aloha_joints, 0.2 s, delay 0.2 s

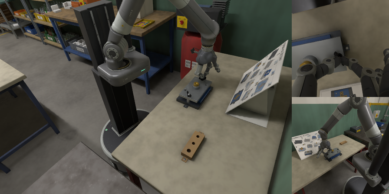R joints -39 26 6 111 -16 50 -54, 420 352 90, 0 1 -100, 4 100 1, 0, tips 0 -11 169, 30 111 167, 0 9 176, -30 108 171. Torso joints 710. Base. Camera 907 -425 725, -62 43 -66, 64 76 -10
[-0.687, 0.453, 0.098, 1.936, -0.278, 0.874, -0.949, 0.00, 0.000, -0.011, 0.169, 0.030, 0.111, 0.167, 0.000, 0.009, 0.176, -0.030, 0.108, 0.171, 0.710, 0.000, 0.000, 0.000]

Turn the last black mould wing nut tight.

[-0.833, 0.454, -0.074, 1.940, -0.174, 0.866, -0.362, 0.00, 0.000, 0.003, 0.164, 0.030, 0.099, 0.175, 0.000, -0.027, 0.153, -0.030, 0.107, 0.171, 0.710, 0.000, 0.000, 0.000]
